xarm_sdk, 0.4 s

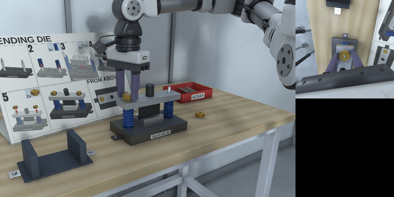R 613 182 844, 1 0 -100, 95 32 1, 38. Base. Camera 1 538 1061, 78 -54 -31, -56 -83 2
arm.set_servo_cartesian([612.7, 181.5, 843.9, 179.6, 0.3, 108.8])
arm.set_gripper_position(294)
base.move(0.0, 0.0, 0.0)

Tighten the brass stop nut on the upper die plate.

arm.set_servo_cartesian([613.1, 181.1, 843.8, 180.1, 0.1, 159.7])
